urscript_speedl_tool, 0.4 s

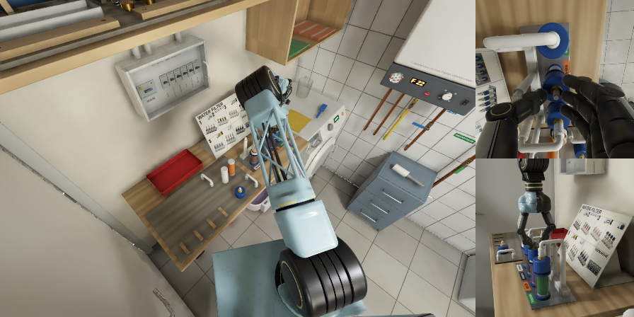R 224 856 925, 1 100 0, 63 -1 -77, 22, tips 0 -24 176, 30 21 178, 0 21 178, -30 22 178. Camera 1044, 0 78 62, 100 0 0

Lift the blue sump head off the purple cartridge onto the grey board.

speedl(in_tool([0.001, 0.000, 0.000, 0.00, 0.00, 0.00]), a=5)
rq_move(232)
set_thumb([0.000, 0.011, 0.000])
set_index([0.000, -0.012, 0.000])
set_middle([0.000, -0.012, 0.000])
set_ring([0.000, -0.009, 0.000])
